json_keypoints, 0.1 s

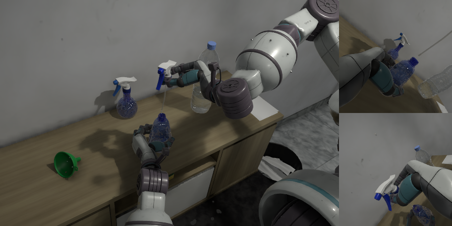R 665 185 328, 71 60 -37, 63 -77 -5, 17, tips 22 28 153, 24 76 155, 9 55 80. L 667 203 70, 41 -86 -30, -90 -43 0, 74, tips 22 -9 153, 30 -101 154, 6 -107 154. Camera 30 639 889, 59 -44 -68, -54 -84 7
{"right": {"points": [579.5, 112.5, 371.9, 653.1, 199.0, 328.8, 676.5, 170.2, 327.0], "thumb": [21.8, 28.1, 152.8], "index": [23.6, 75.9, 154.6], "middle": [8.9, 55.3, 79.7]}, "left": {"points": [617.7, 306.0, 106.6, 624.0, 182.5, 70.1, 709.3, 223.0, 70.0], "thumb": [21.9, -9.0, 153.4], "index": [29.7, -100.8, 154.4], "middle": [5.8, -106.9, 154.3]}}

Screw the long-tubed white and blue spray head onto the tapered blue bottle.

{"right": {"points": [579.6, 112.2, 370.9, 657.8, 193.0, 327.5, 672.0, 175.5, 326.4], "thumb": [23.2, 33.8, 151.9], "index": [24.0, 70.3, 153.0], "middle": [8.8, 55.2, 79.8]}, "left": {"points": [617.5, 306.1, 106.4, 630.4, 185.7, 69.9, 702.6, 220.0, 69.7], "thumb": [22.5, -24.0, 152.9], "index": [29.1, -91.3, 153.5], "middle": [5.8, -102.2, 154.0]}}
